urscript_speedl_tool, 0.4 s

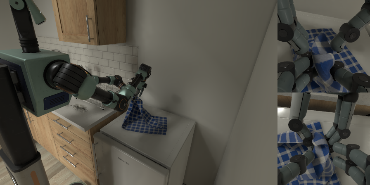R 1 493 1037, -20 95 22, 45 -11 89, 27, tips 0 -23 145, 12 21 147, -12 21 147. L -16 531 1036, 67 49 -55, -56 -15 -81, 0, tips 0 6 147, 12 -6 147, -12 -6 148. Camera 683, 1 41 91, 100 -2 0

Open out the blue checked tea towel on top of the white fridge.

speedl(in_tool([-0.017, 0.003, -0.049, -0.10, 0.05, 0.01]), a=5) # right
rq_move(169) # right
set_thumb([0.000, -0.016, 0.000]) # right
set_index([0.000, 0.016, 0.000]) # right
set_middle([0.000, 0.016, 0.000]) # right
speedl(in_tool([0.000, 0.000, 0.000, 0.00, 0.00, 0.00]), a=5) # left
rq_move(255) # left
set_thumb([0.000, 0.000, 0.000]) # left
set_index([0.000, 0.000, 0.000]) # left
set_middle([0.000, 0.000, 0.000]) # left
